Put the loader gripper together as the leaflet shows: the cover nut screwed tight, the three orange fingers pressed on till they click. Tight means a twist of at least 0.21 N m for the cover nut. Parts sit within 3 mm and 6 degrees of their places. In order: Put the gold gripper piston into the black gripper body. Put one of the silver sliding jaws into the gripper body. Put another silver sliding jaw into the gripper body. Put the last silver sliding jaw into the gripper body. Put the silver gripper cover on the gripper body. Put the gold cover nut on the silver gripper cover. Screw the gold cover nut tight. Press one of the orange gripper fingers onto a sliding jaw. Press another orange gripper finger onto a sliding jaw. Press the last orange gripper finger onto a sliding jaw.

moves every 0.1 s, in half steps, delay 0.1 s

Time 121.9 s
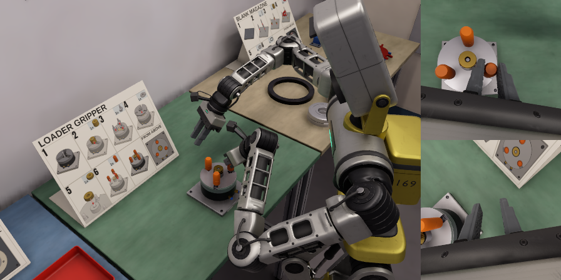C540 R487717509448583481466500594029e568665568 L515715481462578550579500561020e523705391

L500522500
L500524500
L500528500
hold
L500524500
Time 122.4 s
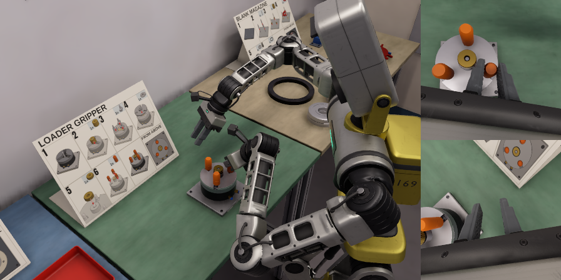C540 R487717508448583481466500594029e568664568 L515716481460576552579500561021e524706389

L500510500
L500496500
L500494500
hold
hold
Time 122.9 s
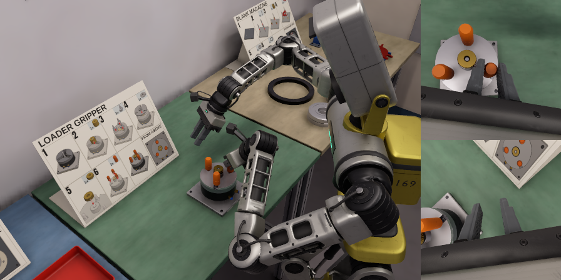C540 R487717509448583481466500594029e568665568 L515716481462578550579500561021e523706390

hold
L502494499500500500510
L501494497500500500508
L501498497
hold
